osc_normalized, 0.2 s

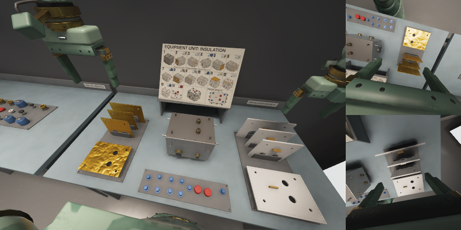R 500 -391 291, 0 -1 -100, 0 -100 1, 110. L 381 281 412, 0 0 -100, 0 100 0, 110. Base. Camera 128 14 574, 69 12 -71, 18 -98 0

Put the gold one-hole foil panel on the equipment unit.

[0.012, 0.021, -0.122, 0.000, 0.000, 0.000, -0.27, 0.066, 0.044, -0.103, 0.000, 0.001, 0.194, -1.00, 0.000, 0.000, 0.000]
